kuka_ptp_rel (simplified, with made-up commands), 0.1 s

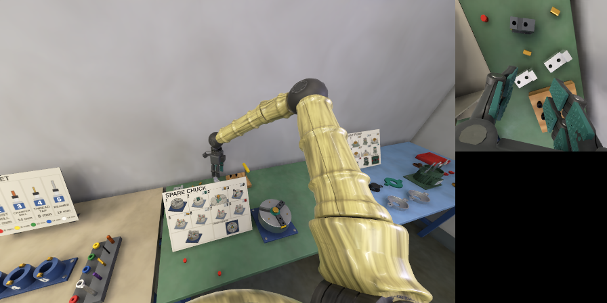R joints 118 30 32 90 122 52 -13, 821 -265 182, -1 1 -100, 75 -66 -1, 50. Torso joints 785. Base. Camera 131 -36 832, 76 -33 -57, -40 -92 0

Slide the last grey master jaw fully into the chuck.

PTP_REL {A1 -1.66, A2 -1.87, A3 1.25, A4 -1.41, A5 -0.03, A6 0.08, A7 -0.91}
